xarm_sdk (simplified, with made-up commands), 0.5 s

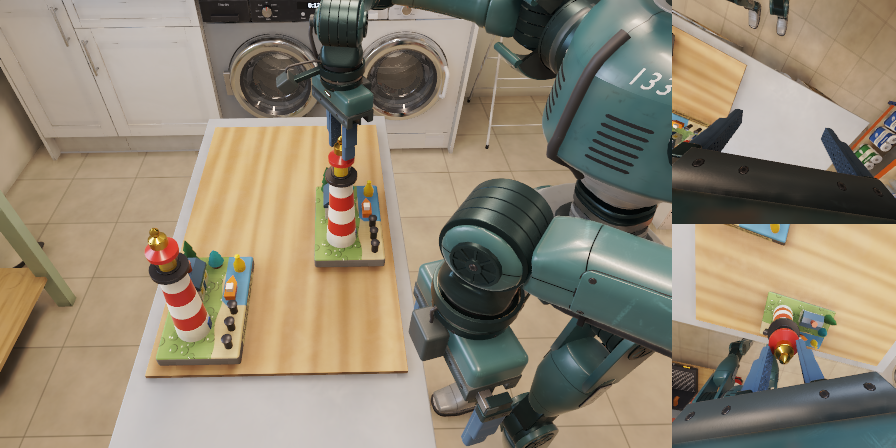R 405 -197 1118, 0 -1 -100, 26 -97 1, 34. L 420 240 1149, 0 0 -100, 0 100 0, 110. Base. Camera 582 422 1595, -18 -67 -72, -96 27 -1
right.set_servo_cartesian([405.4, -197.3, 1118.4, 179.3, 0.4, 14.9])
right.set_gripper_position(262)
left.set_servo_cartesian([420.3, 240.2, 1148.7, 180.0, 0.0, -179.9])
left.set_gripper_position(850)
base.move(0.0, 0.0, 0.0)

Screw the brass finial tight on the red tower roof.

right.set_servo_cartesian([405.3, -197.1, 1118.4, 179.8, 0.5, 51.1])
right.set_gripper_position(0)
left.set_servo_cartesian([420.3, 240.2, 1148.8, 180.0, 0.0, -179.9])
base.move(-0.1, -0.1, 0.0)
